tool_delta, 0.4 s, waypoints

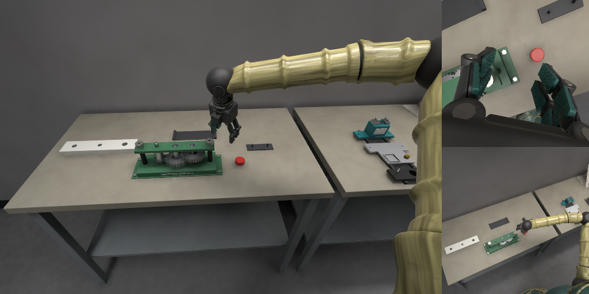R 15 471 644, 6 96 29, 82 12 -56, 67. Base. Head -14 40. Camera 647, 0 65 76, 100 0 0

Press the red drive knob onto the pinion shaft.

R516529514512520474500 B500500500 E500500
